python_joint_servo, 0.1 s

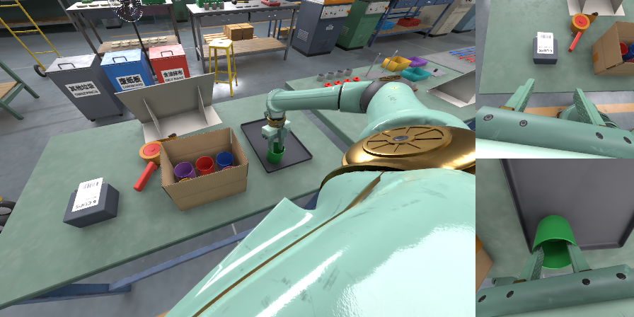R joints 57 77 -73 92 117 -97 55, 356 -485 835, -25 6 -97, -20 -98 0, 42. L joints 55 75 -32 134 109 -90 46, 433 266 1085, 47 -33 -82, -57 -82 0, 70. Torso joints 328. Base. Head -42 52. Camera 126 -51 1357, 46 -41 -79, -67 -74 0
right.servo_j([0.992, 1.343, -1.279, 1.603, 2.035, -1.694, 0.952])
right.gripper.move(0.042)
left.servo_j([0.957, 1.308, -0.561, 2.341, 1.907, -1.574, 0.802])
left.gripper.move(0.070)
torso.move(0.328)
base.move(0.000, 0.000, 0.000)
head.move(-0.736, 0.906)

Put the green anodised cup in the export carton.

right.servo_j([1.059, 1.404, -1.248, 1.682, 2.128, -1.822, 1.030])
right.gripper.move(0.054)
left.servo_j([0.956, 1.310, -0.560, 2.342, 1.907, -1.572, 0.801])
head.move(-0.734, 0.906)
